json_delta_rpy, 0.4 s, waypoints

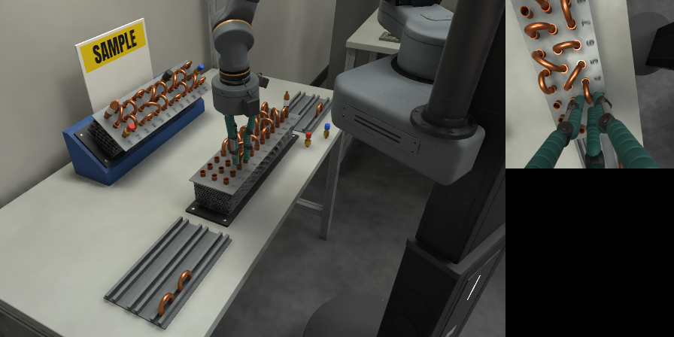R 355 234 130, 1 -4 -100, -58 -82 2, 19. Base. Camera -292 692 678, 64 -49 -60, -61 -79 0

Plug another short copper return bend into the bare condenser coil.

{"arm": {"position": {"x": -1.2, "y": 2.5, "z": 18.4}, "rotation": {"roll": 0.0, "pitch": 0.1, "yaw": 0.0}}, "base": {"forward": -0.2, "left": -0.1, "turn_left": 0.0}}
